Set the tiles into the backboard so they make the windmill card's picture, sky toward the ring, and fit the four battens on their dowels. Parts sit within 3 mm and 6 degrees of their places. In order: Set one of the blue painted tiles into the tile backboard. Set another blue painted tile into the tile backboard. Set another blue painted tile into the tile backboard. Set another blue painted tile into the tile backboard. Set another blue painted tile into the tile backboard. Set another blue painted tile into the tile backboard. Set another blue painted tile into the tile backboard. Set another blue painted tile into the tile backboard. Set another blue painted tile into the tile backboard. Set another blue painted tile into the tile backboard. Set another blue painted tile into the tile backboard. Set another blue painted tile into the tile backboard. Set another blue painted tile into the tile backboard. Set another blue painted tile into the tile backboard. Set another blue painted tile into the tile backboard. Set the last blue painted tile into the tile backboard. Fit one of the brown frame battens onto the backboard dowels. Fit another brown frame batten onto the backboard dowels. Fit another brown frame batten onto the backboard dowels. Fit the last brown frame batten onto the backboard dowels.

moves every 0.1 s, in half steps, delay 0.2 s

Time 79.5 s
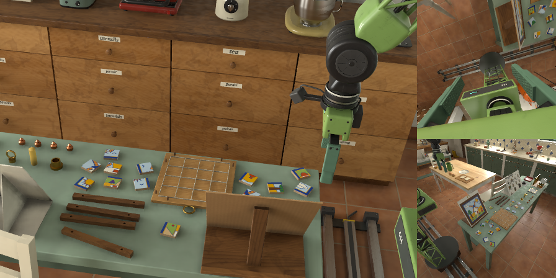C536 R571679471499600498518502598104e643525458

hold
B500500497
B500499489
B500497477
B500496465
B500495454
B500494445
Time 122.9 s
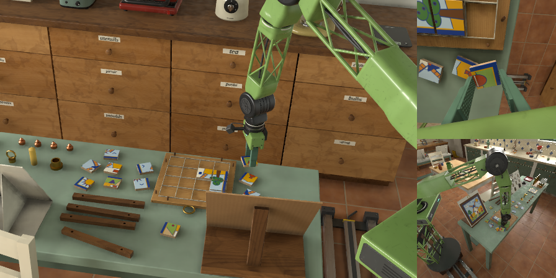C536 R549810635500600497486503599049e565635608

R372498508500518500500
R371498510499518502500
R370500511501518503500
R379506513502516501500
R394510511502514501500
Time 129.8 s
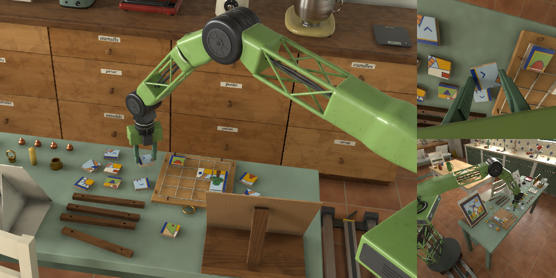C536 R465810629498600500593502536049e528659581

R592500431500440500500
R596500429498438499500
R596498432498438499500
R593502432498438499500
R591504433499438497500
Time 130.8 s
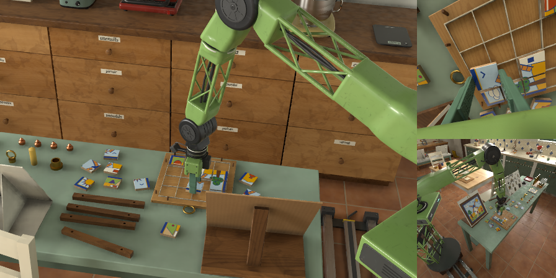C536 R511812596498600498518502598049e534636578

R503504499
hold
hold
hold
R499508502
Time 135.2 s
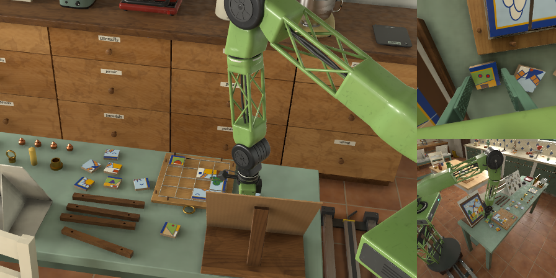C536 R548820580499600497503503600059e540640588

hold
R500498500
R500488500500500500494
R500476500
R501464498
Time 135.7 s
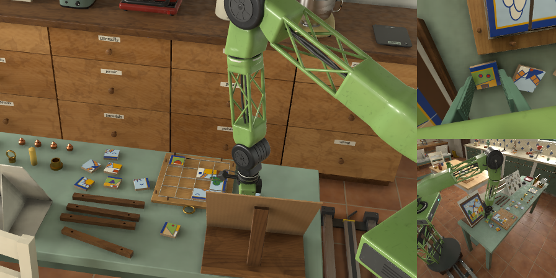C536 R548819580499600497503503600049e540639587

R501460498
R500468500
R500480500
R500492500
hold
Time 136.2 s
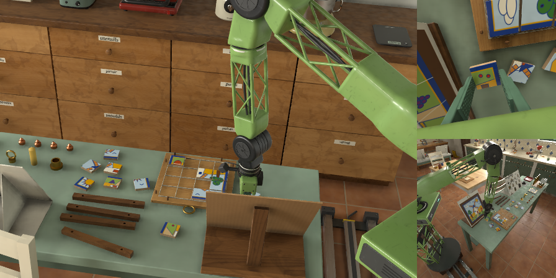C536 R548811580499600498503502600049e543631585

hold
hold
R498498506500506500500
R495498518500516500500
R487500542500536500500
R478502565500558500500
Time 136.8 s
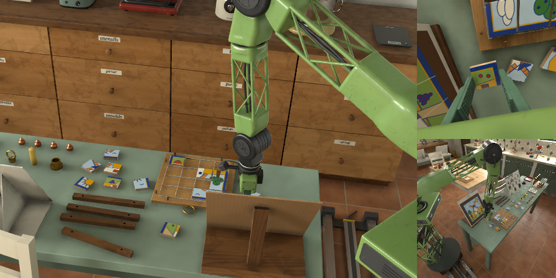C536 R547810581499600497506503600049e544630586

R473504583500574500500
R470504591500584500500
R471502586500582500500
R474498579502576501500
R475498580502574501500
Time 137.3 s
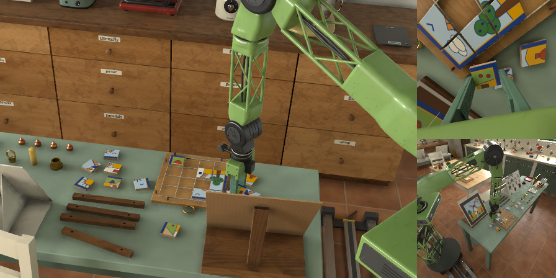C536 R541811601498600498563502577049e550632593

R473500588500580500500
R472504592500584500500
R474506586502578501500
R478506569502564501500
R486506546502542501500
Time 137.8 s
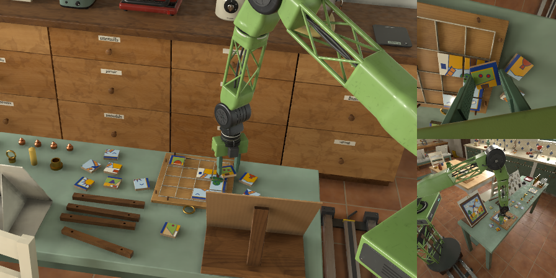C536 R533811624498600500599502514049e555636601

R493504524500520500500
R497502508
R499502502501502498500
hold
hold
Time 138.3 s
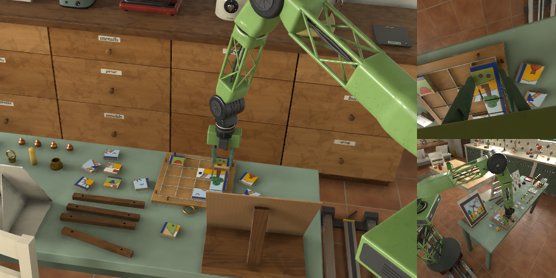C536 R530812633498600501599502487049e556639603

R500506500
R500514500
R500520500
R500520500
R500514500
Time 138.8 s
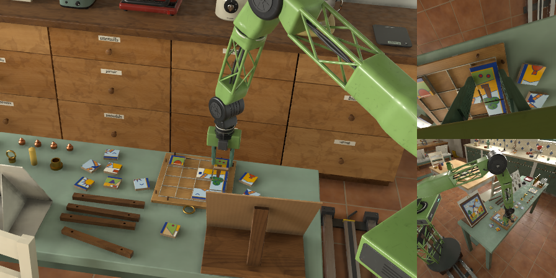C536 R530814633498600501599502487049e556642603

R500508500500500500514
R500502500499500502510
hold
hold
hold
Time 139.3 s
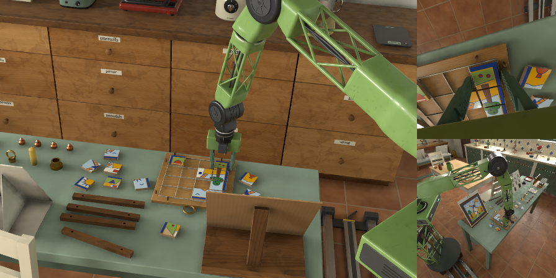C536 R530817633498600501599502487060e556643604

hold
R500494500
R501486498
R508476496500504500500
R518472491500510500500
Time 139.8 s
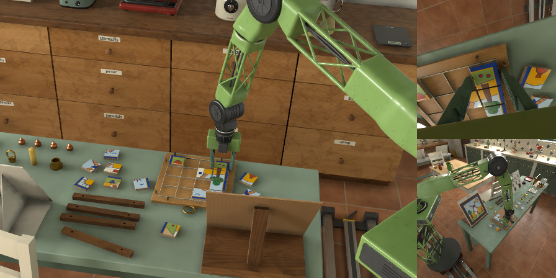C536 R530816633497600501599503487059e556642604

R546480475500524500500
R572492461500536500500
R587506457500542500500
R583512462500542500500
R559510472498530499500
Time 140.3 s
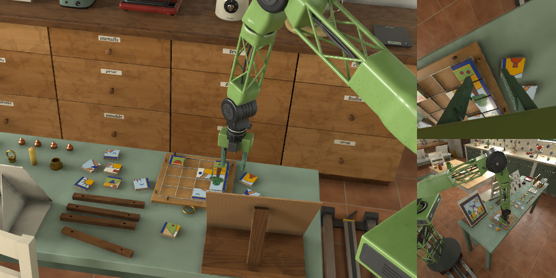C536 R544812626498600502593503463059e562635605

R530506484498516499500
R512504493
hold
hold
hold
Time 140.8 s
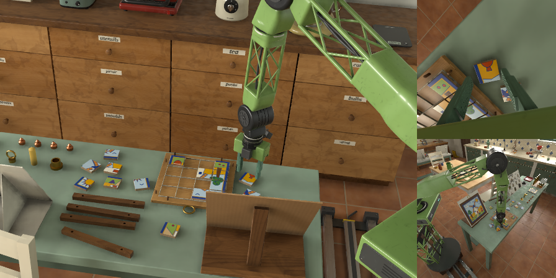C536 R553814622498600502586503450059e565635607

R501510498
R504520498
R506526499
R503526499
R501518498
hold
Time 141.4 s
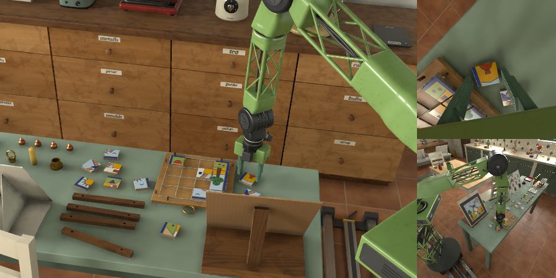C536 R554818621498600501586502450059e564640609

R500500500
R500500500500502500486
hold
hold
hold
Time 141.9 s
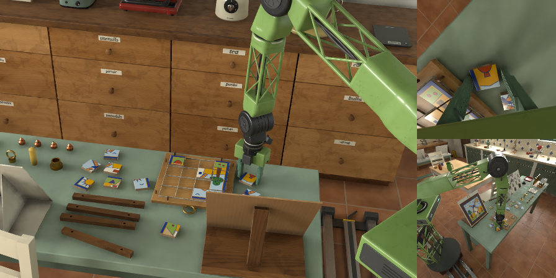C536 R554820621498600502586502449057e564641609

hold
hold
R500498500500500500494
R500490500
R500478500
R499464502
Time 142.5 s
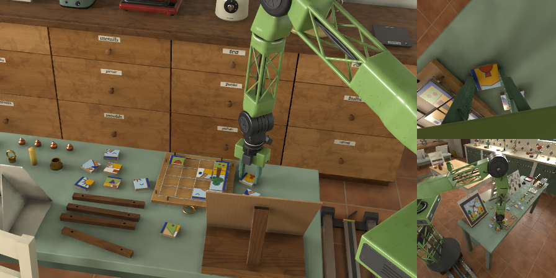C536 R554819621498600502586502449049e564640609

R499458502
R500468500
R500480500
R500492500
hold
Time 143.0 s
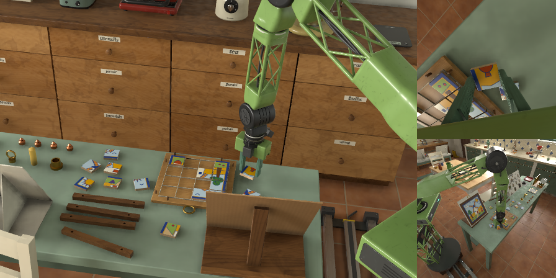C536 R554811622498600502586502449049e566632606

R500500500
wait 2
R493500500500498500500
R480500501500496500500
R450498503500490500500
R419498506500486500500
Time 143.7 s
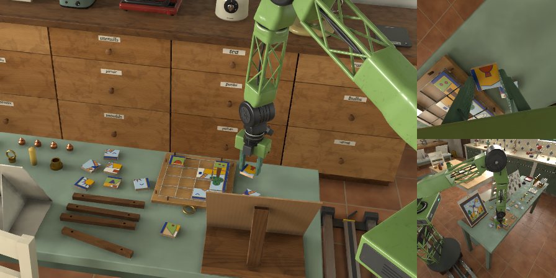C536 R553810622498600502586502450049e565632606

R395498509501482498500
R383500513502478501500
R377498511502478501500
R376498509502478501500
R375502508500478500500
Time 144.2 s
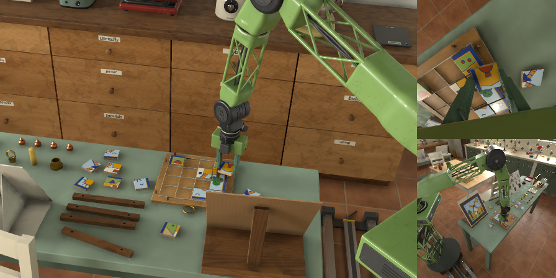C536 R528810624498600502593502464049e551636596

R376506509499478502500
R388508509501480503500
R405508509502482501500
R436506505502488501500
R467506502
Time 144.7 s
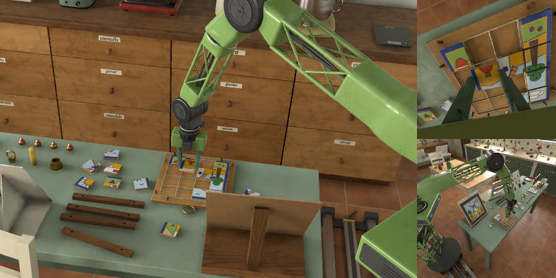C536 R496811626498600501599502483049e537647588

R490504501
hold
R499502502
hold
hold
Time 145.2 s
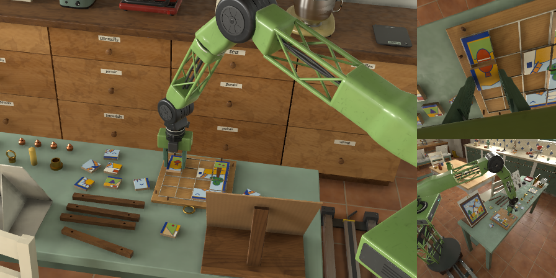C536 R489812626498600502599502487049e535649587

hold
R500506500
R499514502
R499520502
R500518500
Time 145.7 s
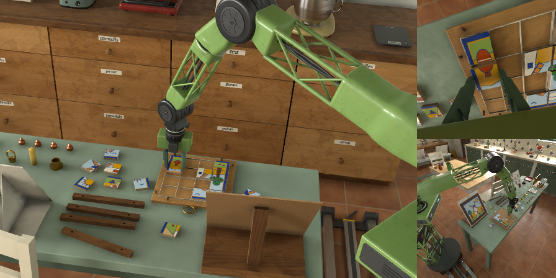C536 R489814627498600502599502487049e535651587

R500514500
R498508499500498500515
R498504499500498500510
R500502500
hold
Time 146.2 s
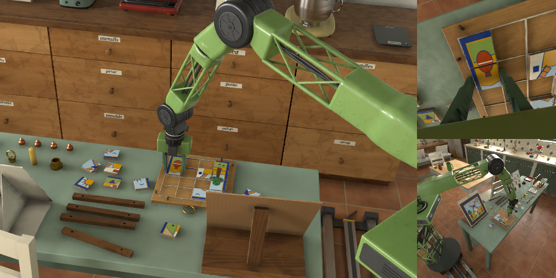C536 R489817627498600502599502488059e534653587

hold
hold
R500490500
R500474500
R502444501
R502418501
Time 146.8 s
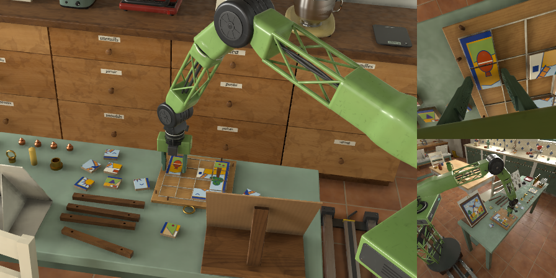C536 R489814627498600502599503488059e535651587

R500404500
R502410497
R501438498498500499500
R500464500
R499486502
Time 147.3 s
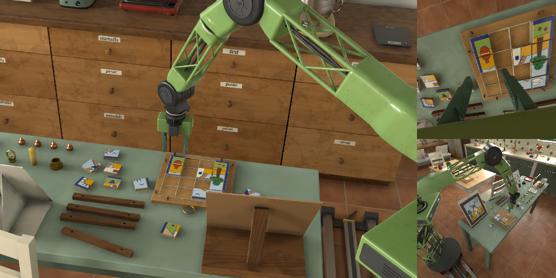C536 R489793627497600502599503488059e540633583

hold
hold
hold
hold
B500500501
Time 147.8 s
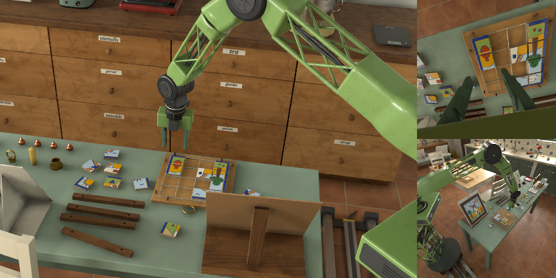C536 R489791627498600501599502488059e540632583

B504496507
B510489517
B518481530
B525474542
B530466552
B533458561
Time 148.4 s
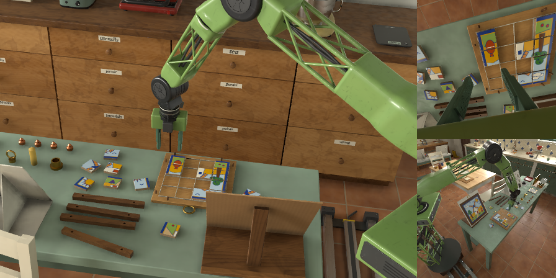C536 R480791622498600501600502494059e532632582

B536452568
B536447572
R498502499 B534443575
B531441575
B527441574
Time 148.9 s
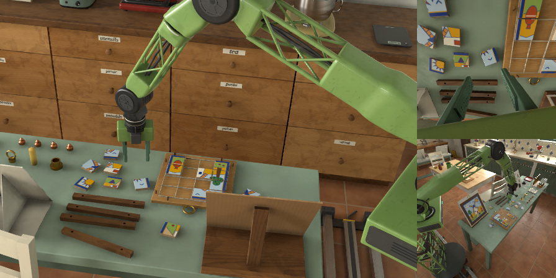C536 R454791602498600500598502518059e514632575

B523443569
B517448563
B512454555
B509463545
B505472534
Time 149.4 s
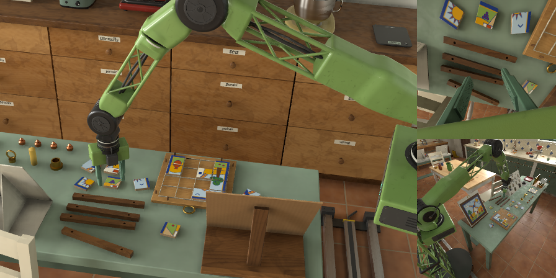C536 R441791575498600500590502543059e507632564

B502482522
B501492510
hold
hold
hold
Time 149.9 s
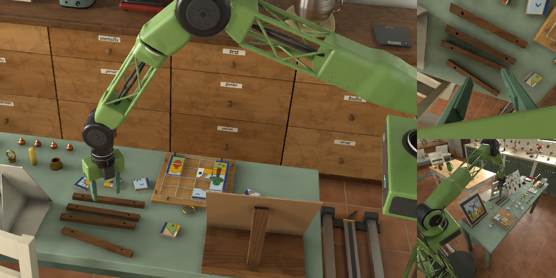C536 R440791564498600500586502551059e507632560

hold
hold
hold
R497500505500504500500
R490502515500508500500
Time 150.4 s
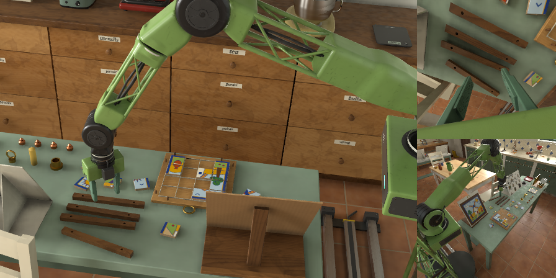C536 R440791564498600500586502551059e507632560

R478508536500520500500
R465516556500534500500
R458526573500546500500
R454534583500552500500
R452542586500554500500
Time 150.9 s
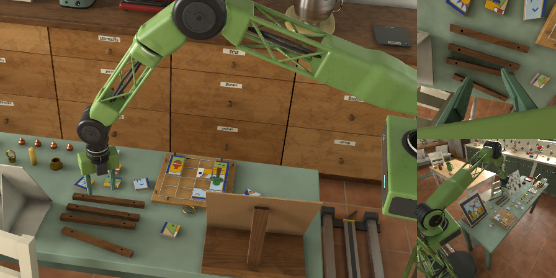C536 R433794575498600500596502529059e505639568

R450548589500554500500
R450550589502554501500
R449550586501554503500
R455546578501548503500
R462542568502540501500
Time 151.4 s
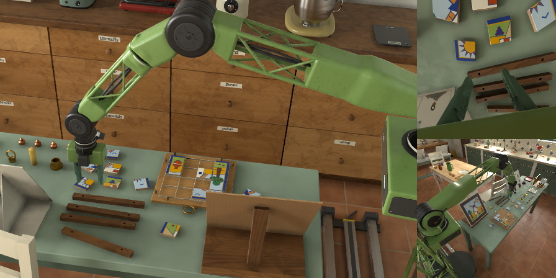C536 R420807599499600501598502478059e501661583

R473530544502526501500
R486518522501514503500
R494506506
R499504502500502500500
R500504500
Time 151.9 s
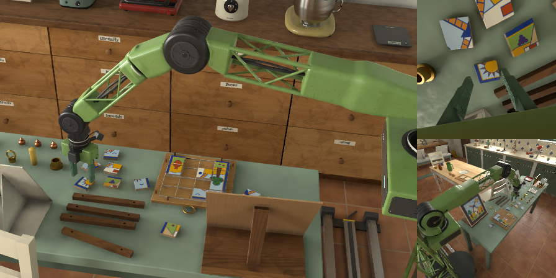C536 R414813610498600502590503457059e500674590

hold
hold
hold
R503510502
R506520502
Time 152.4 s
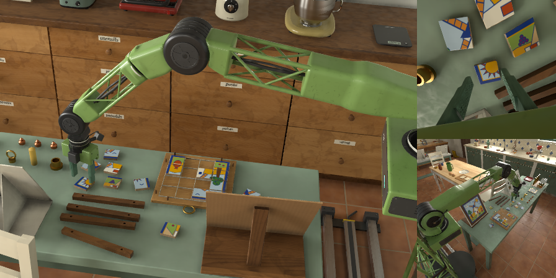C536 R414814610498600502590502457059e500675590

R505526503
R502524501
R502516501
R500510500
hold
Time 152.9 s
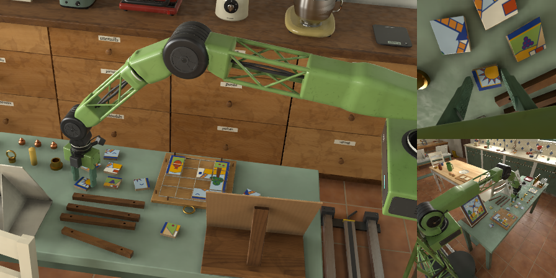C536 R415819610498600502590502457059e500679590

hold
R500500500500498500486
hold
R500500500500500500500
hold
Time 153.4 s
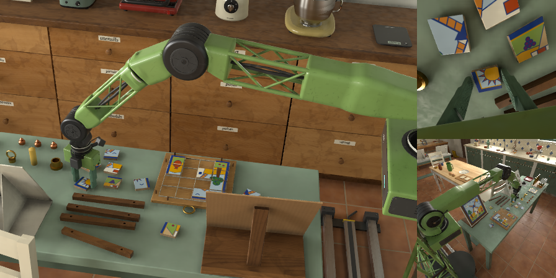C536 R415820610498600502591502458051e500679590

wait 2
R500498500500500500494
R500488500
R500476500
R500464500
R501460498
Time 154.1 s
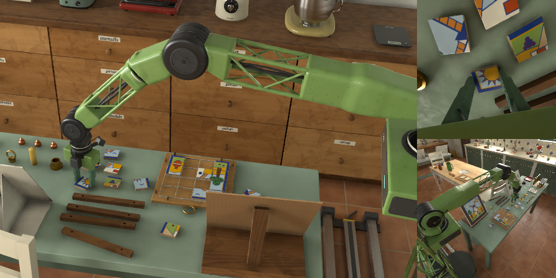C536 R415818610498600502591502458049e500677590

R501466498
R500478500
hold
R498496499
hold
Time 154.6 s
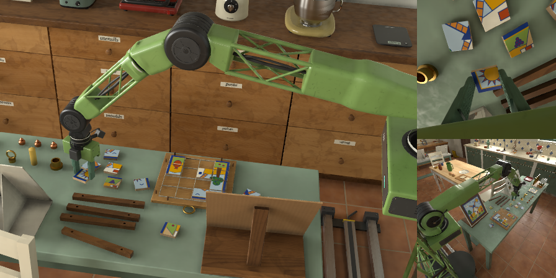C536 R415811610498600502591502458049e501671590

hold
R507500500
R518500498500498500500
R545498494500494500500
R573496488500490500500
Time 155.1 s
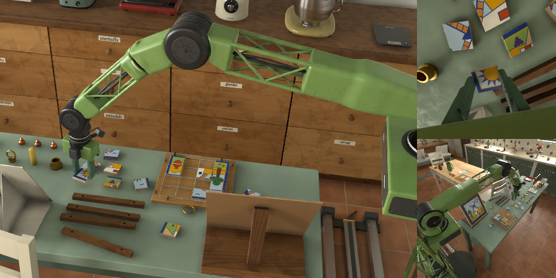C536 R416810610498600502591502458049e501669590

R595496487500488500500
R607498487500488500500
R612502488499486497500
R613500489499486497500
R614502487499486497500
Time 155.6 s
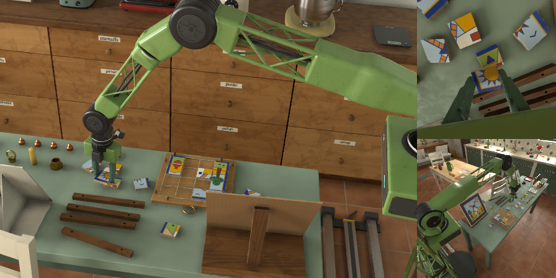C536 R438810607497600502594503467049e505650591

R614500485498486499500
R615502486498486499500
R614506487501486498500
R603508490501486498500
R585508492499488497500
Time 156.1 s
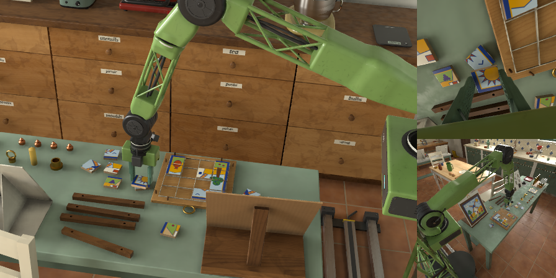C536 R469811603497600501598503480049e510637593

R555508493
R528506497500496500500
R511504498500498500500
R503502499
R498502499
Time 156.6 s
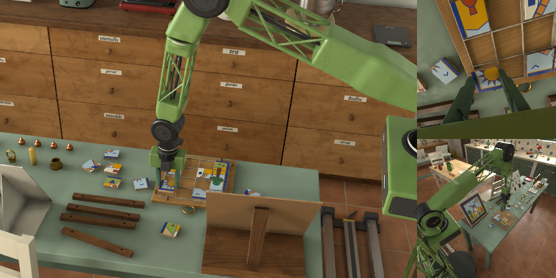C536 R485813601498600501599503488049e511635594

hold
hold
hold
R497506501
R497514501
R500518500
